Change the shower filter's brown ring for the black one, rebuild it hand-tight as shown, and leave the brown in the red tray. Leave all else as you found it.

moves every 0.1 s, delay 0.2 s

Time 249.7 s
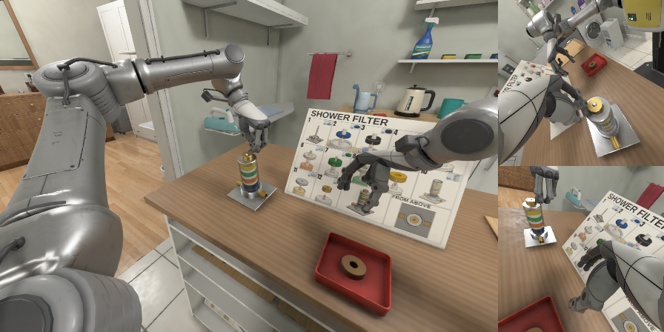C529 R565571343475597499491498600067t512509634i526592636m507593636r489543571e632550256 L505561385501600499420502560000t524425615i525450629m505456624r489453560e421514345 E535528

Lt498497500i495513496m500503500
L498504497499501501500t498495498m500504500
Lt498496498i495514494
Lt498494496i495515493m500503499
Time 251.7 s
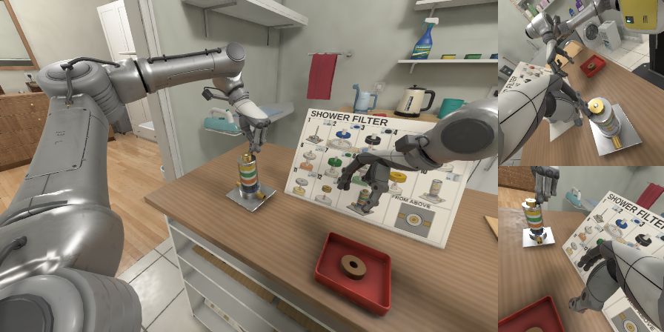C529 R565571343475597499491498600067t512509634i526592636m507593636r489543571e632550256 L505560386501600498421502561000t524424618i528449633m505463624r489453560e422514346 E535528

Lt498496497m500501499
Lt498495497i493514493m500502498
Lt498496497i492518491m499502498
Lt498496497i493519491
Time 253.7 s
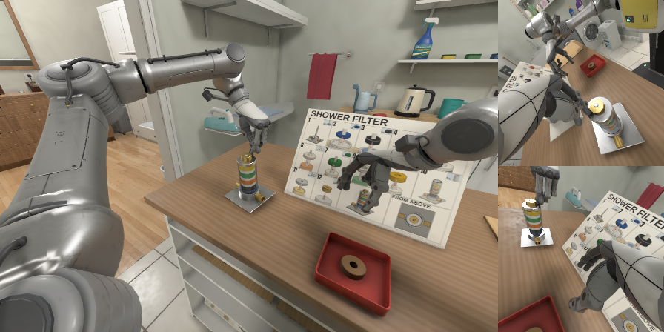C529 R565571343475597499491498600067t512509634i526592636m507593636r489543571e632550256 L505561386501600498421502561000t524425619i528448634m505461626r489454561e422514346 E535528

Lt498494496i492518491m500500501
Lt497501501i494513494m501495503
Lt497504503i495510495m501494504r500501501
Lt497504503
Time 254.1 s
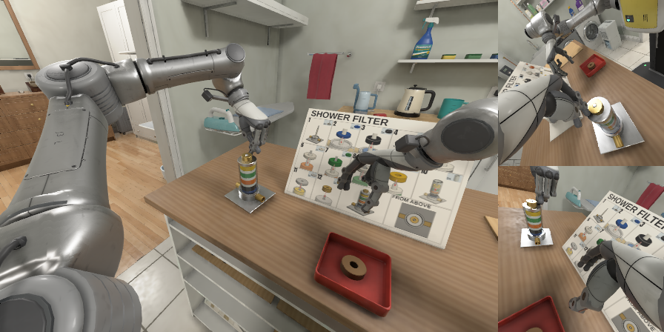C529 R565571343475597499491498600067t512509634i526592636m507593636r489543571e632550256 L505561385501600498421502561000t524424619i526450633m504465624r489453560e422514346 E535528

Lt498498499i494513494m500501500
Lt498497498i495514493
Lt498499499i495513494m500501499
Lt497501501i495511495m500498501r500500501
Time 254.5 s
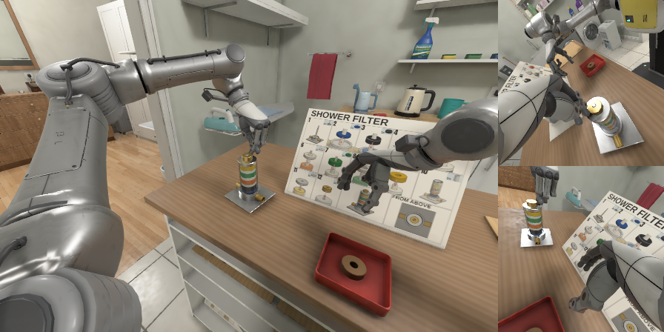C529 R565571343475597499491498600067t512509634i526592636m507593636r489543571e632550256 L505561385501600498421502561000t524425620i525450633m505460627r489454561e422514346 E535528

Lt497499500i495512494m500499500
Lt498498499i495513494
Lt497502502i495511495m501499501
Lt497500500i495513494m500500501
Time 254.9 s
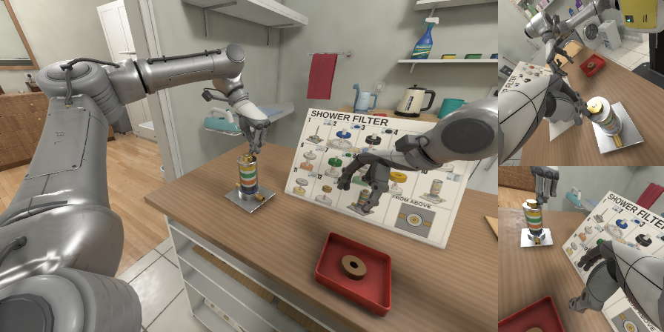C529 R565571343475597499491498600067t512509634i526592636m507593636r489543571e632550256 L505561386501600498421502561000t524425620i526450633m505461626r489454562e422514346 E535528

Lt498496497i494515492m500502499
Lt499493494i494517491m499504496r500500499
Lt498499500i495513494m500501499
Lt498496497i494514493m500501499
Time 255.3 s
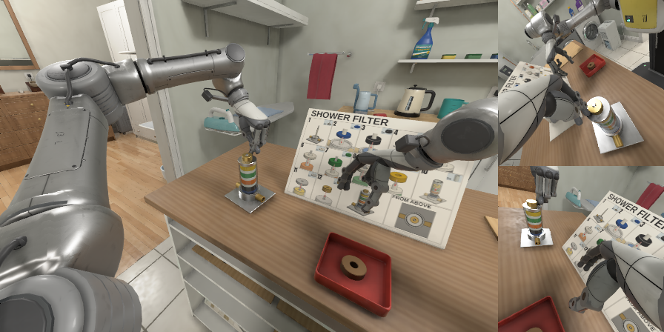C529 R565571343475597499491498600067t512509634i526592636m507593636r489543571e632550256 L505561386501600498421502561000t524425620i526450633m505461627r489454562e422514346 E535528

Lt498495497
Lt498499499i495513493m500498501
Lt498497498i494514493m500499501
Lt498497497
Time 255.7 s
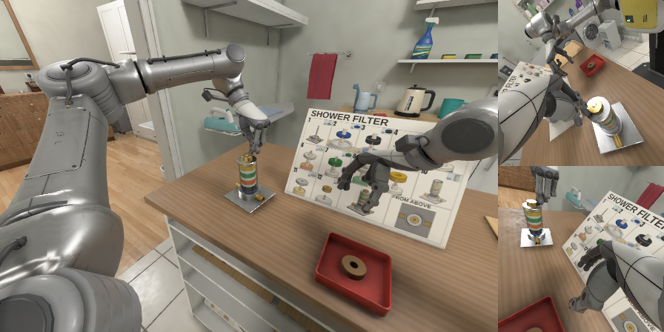C529 R565571343475597499491498600067t512509634i526592636m507593636r489543571e632550256 L505561385501600498421502561000t524425620i526450633m505463625r489454561e422514346 E535528

Lt498494495i494515492m500502498
Lt498495497i494514493m500502499
Lt499493495i493516492m500503498
Lt499493495i494515492m500501499
Lt498497498i494513493m500498501
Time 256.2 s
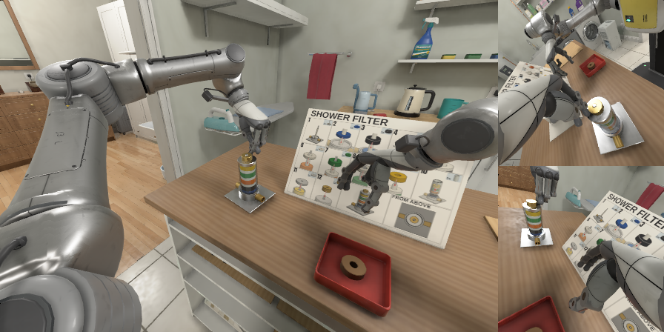C529 R565571343475597499491498600067t512509634i526592636m507593636r489543571e632550256 L505561385501600498421502561000t524425620i526450633m505463625r489454561e422514346 E535528

L498502497t498497498i494514493
L498502498t498495496i494515493m500499501
L499502499t498494496m500501500
L499502499t498495497i494514493m500501500
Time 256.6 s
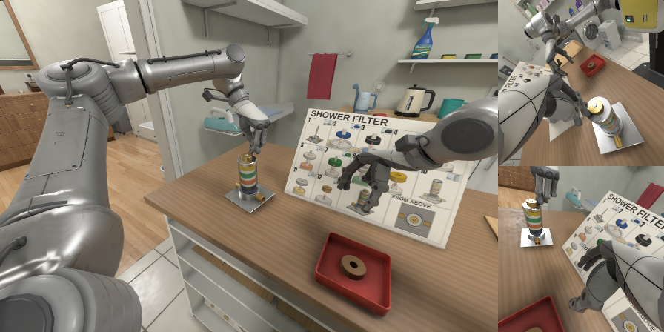C529 R565571343475597499491498600067t512509634i526592636m507593636r489543571e632550256 L505561386501600498421502561000t524424620i526451633m505462625r489454561e422514346 E535528

L500501498t498498499i494513493m500499501
L500501498t497502502i495511495m500496503
L500501499t497503502i495510495r500500501
L500501500t497505503i495508496m501496502
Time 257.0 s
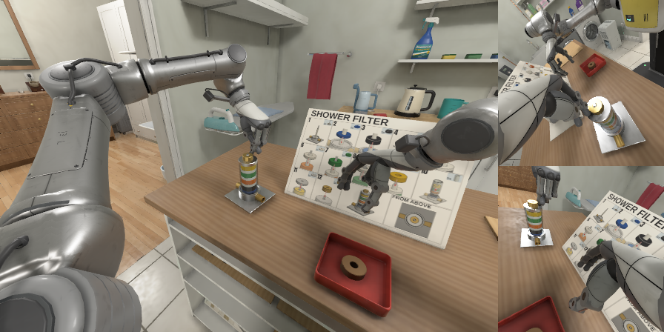C529 R565571343475597499491498600067t512509634i526592636m507593636r489543571e632550256 L505561386501600498421502561000t524425620i527450633m505462626r489454561e423514346 E535528

L501501499t496511507i497506498m501494504r500501502
L501500499t496508505i496508497m501496502
L501500498t497505504i496509496m500498501
L501500498t497506504
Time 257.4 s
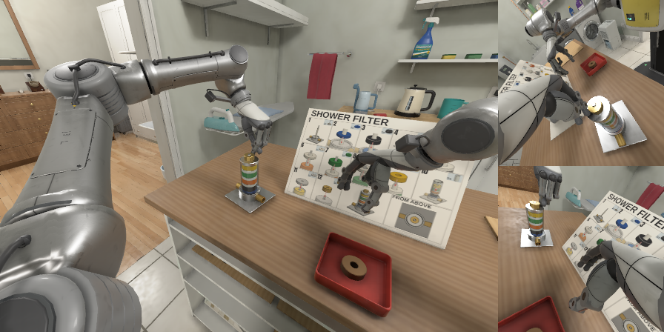C529 R565571343475597499491498600067t512509634i526592636m507593636r489543571e632550256 L506562387501600498421502561000t524425621i526449634m505458628r489455563e424514347 E535528

L501500498t498499500i494512494m500503498
L501499498t499490492i493517491m499509494r500499499
L501499499t499490491m499508494r500499498
L500499500t498499499i494511495m499500500
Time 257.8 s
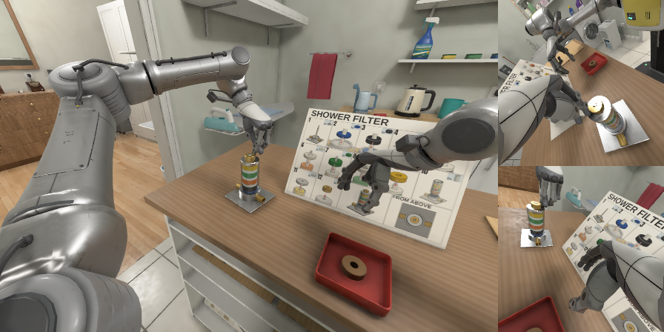C529 R565571343475597499491498600067t512509634i526592636m507593636r489543571e632550256 L507562388501600498421502561000t524425621i528450633m505458628r489455563e425515347 E535528

L502500501t497504503i495510495m501494504r500500499
L503500501t497504503m501494505r500500501
L504499501t496507505i496510496m501494504
L503497501t498494496i493515493m499504497
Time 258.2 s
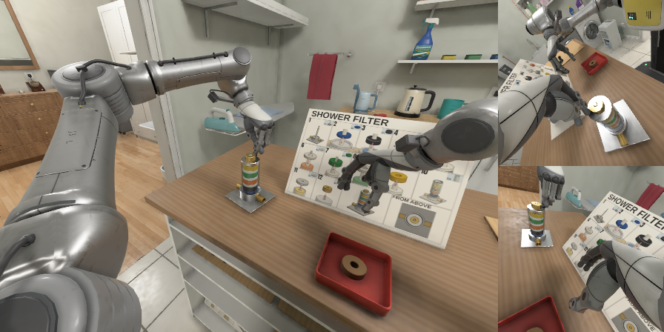C529 R565571343475597499491498600067t512509634i526592636m507593636r489543571e633550256 L508562389501600498421502561000t524425620i527449634m505460627r489454561e426515348 E535528

L502495501t498495496i493514493
L502493501t497504503i494511495m500501500
L503491501t496510506i495509496m501494504
L503490501t496508505i495509496m501494504r500501501
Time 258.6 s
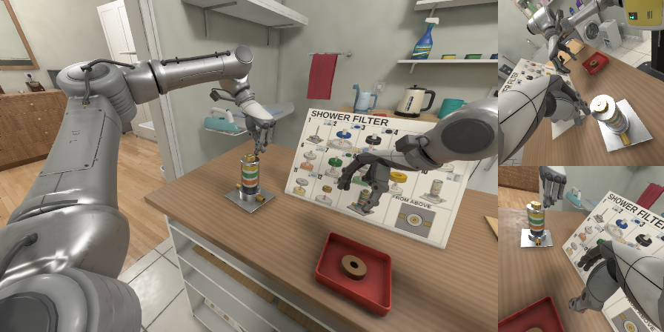C529 R565571343475597499491498600067t512509634i526592636m507593636r489543571e632550256 L509561390500600498421502561000t524425620i527448634m505462625r489454563e428515349 E535528

L501489500t496508505
L500491499t496508505
L500493499t496509505i495509496r500500501
L500495498t496509506
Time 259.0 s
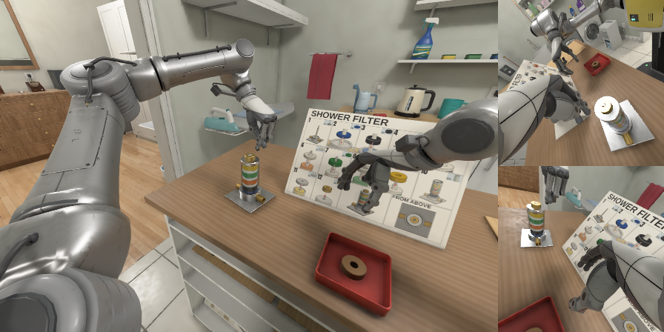C529 R565571343475597499491498600067t512509634i526592636m507593636r489543571e632550256 L510558391501600498421502561000t524425621i527448634m506457629r489455563e430514349 E535528

Lt496509505
Lt496507505i495510496m500500499
Lt496509505i495509496m500499500
Lt496507504m500500501
Lt497506504i494511495m500500501
Lt497500501i494513494m500503498r500500499
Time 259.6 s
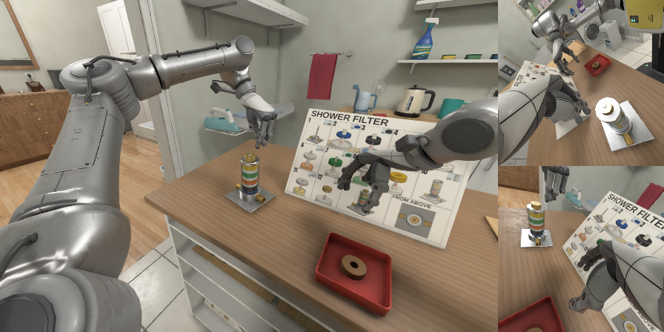C529 R565571343475597499491498600067t512509634i526592636m507593636r489543571e632550256 L510557391500600498421502561000t524425621i527448635m506457628r489455564e430513349 E535528

Lt497504503i495511495m500501499
Lt496507504i495510495m500499500
Lt497504503m500499501
Lt497502501i494510495m500501499
Lt498497498i493512494m500504497
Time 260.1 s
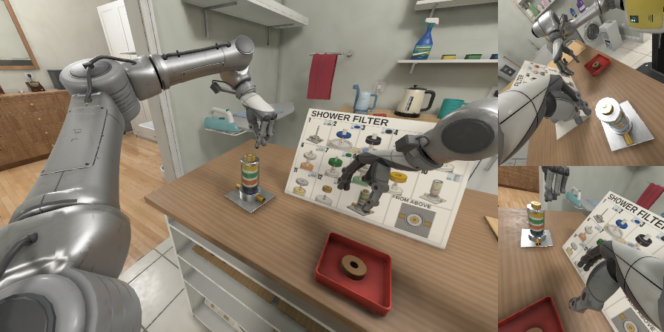C529 R565571343475597499491498600067t512509634i526592636m507593636r489543571e632550256 L510557391500600498421502561000t524426621i528449634m505458628r489455563e430513349 E535528

Lt497500500i494511495m500502498
Lt498497498i493513494m500503498r500500499
Lt498497498r500499499
Lt498497498m500501500
Lt497501501i494514493m500498502
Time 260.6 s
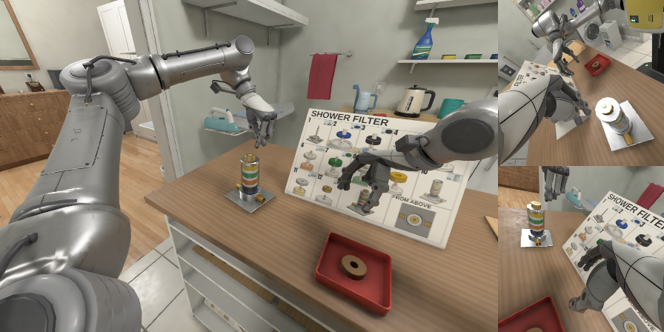C529 R565571343475597499491498600067t512509634i526592636m507593636r489543571e632550256 L510557391500600498421502561000t524425620i528449634m505460626r489455563e430513349 E535528

Lt497503502i494513494m500497503
Lt497505503i495512494m500496502
Lt497506503i495511495r500501501
Lt497504503i495512495m500499500
Lt499494495i493516492m499506496
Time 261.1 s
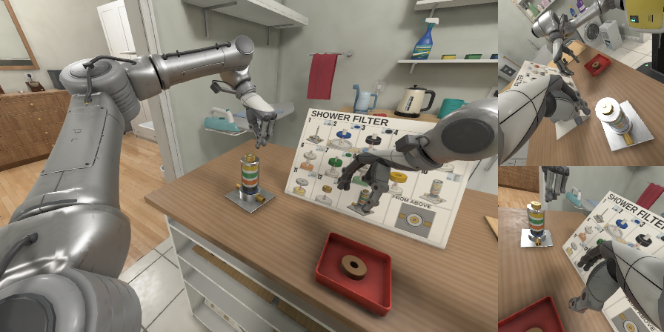C529 R565571343475597499491498600067t512509634i526592636m507593636r489543571e632550256 L510557391500600498421502561000t524425620i527448634m505459628r489454562e430513349 E535528

Lt499492494i492517491m499507495r500499499
Lt498499499i493514493m500502499
Lt497503502i494512494m501496503
Lt497503502i494511495m501495504
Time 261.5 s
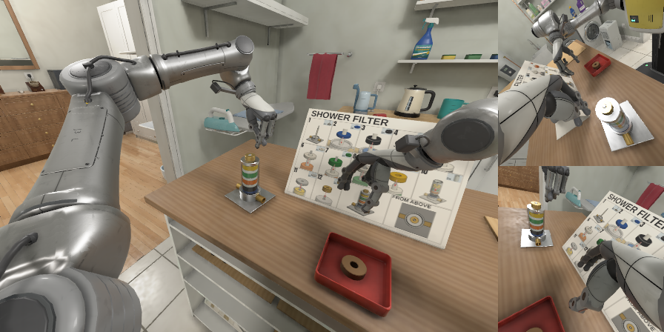C529 R565571343475597499491498600067t512509634i526592636m507593636r489543571e632550256 L510557391500600498421502561000t524425620i527449634m505463624r489454563e430513349 E535528

Lt498495497i493516492m499501499r500501500
Rt500499500i500501500m500501500 Lt499489492i492520490m499506496
R497499500500501502500t499496500i500505500m500504500 L500498498500498500500t498498497i494515492m500502498r500501501
R493499502501503504500t499493500i500508500m500508500 L500498497500495500500t494523509i497497499m501479507r500501505
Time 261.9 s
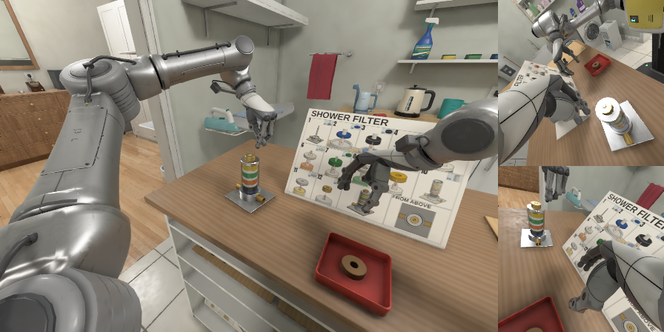C529 R565571343475597499491498600067t512509634i526592636m507593636r489543571e632550256 L510557391500600498421502561000t524425620i527448634m506460627r489454562e430513349 E535528

R488499504501505507500 L498497496500491500500t491545514i500479502m502466510r500501506e494496495
R483500504502507509500 L497497495501488500500t490552514i500472502m501464508r500501506
R479500506502509512500t500498500 L497496494501485500500t490552516i500473504m501476504r500501505
R477500507503511513500 L497496493500483500500i501474505
